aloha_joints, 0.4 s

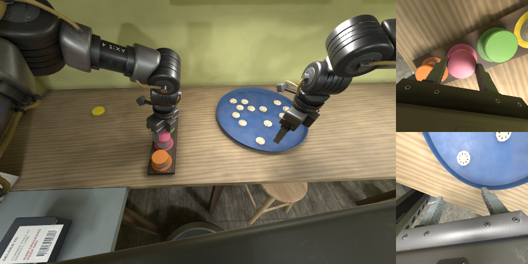R joints 126 55 -121 133 -76 14 -48, 395 -353 137, 0 0 -100, 54 -84 0, 78. L joints 111 -2 -119 96 -71 17 50, 499 72 74, 3 21 -98, 72 -69 -12, 59. Torso joints 654. Base. Head -9 52. Camera 125 -12 543, 61 -9 -78, -15 -99 0
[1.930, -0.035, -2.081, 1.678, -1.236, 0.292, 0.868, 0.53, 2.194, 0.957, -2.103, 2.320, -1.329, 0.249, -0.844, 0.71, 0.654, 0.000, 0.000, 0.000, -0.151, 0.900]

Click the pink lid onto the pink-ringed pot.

[1.925, -0.027, -2.081, 1.693, -1.234, 0.281, 0.876, 0.48, 2.193, 0.957, -2.104, 2.319, -1.329, 0.249, -0.844, 0.71, 0.654, 0.000, 0.000, -0.001, -0.151, 0.900]
